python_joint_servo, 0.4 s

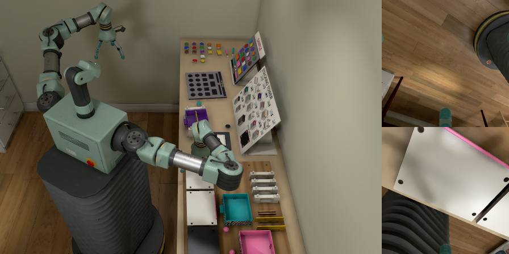R joints 105 88 -119 140 -130 96 -5, 275 -379 103, 0 0 -100, -87 -49 0, 142, tips 0 -95 138, 82 47 139, -82 48 139. L joints 111 43 -99 75 -119 123 -102, 560 328 309, 0 0 -100, 0 -100 0, 142, tips 0 82 147, 71 -41 147, -71 -41 147. Torso joints 350. Base. Camera -588 -769 1391, 60 31 -74, 48 -88 2
right.servo_j([1.838, 1.529, -2.081, 2.450, -2.268, 1.684, -0.086])
right.gripper.move(0.142)
right.move_thumb(0.000, -0.095, 0.138)
right.move_index(0.082, 0.047, 0.139)
right.move_middle(-0.082, 0.048, 0.139)
left.servo_j([1.944, 0.756, -1.731, 1.304, -2.084, 2.154, -1.773])
left.gripper.move(0.142)
left.move_thumb(0.000, 0.082, 0.147)
left.move_index(0.071, -0.041, 0.147)
left.move_middle(-0.071, -0.041, 0.147)
torso.move(0.350)
base.move(0.000, 0.000, 0.000)

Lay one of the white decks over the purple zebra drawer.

right.servo_j([1.773, 1.530, -2.117, 2.438, -2.316, 1.609, -0.075])
right.move_thumb(0.000, -0.095, 0.139)
right.move_index(0.082, 0.047, 0.138)
left.servo_j([1.944, 0.757, -1.731, 1.306, -2.084, 2.154, -1.772])
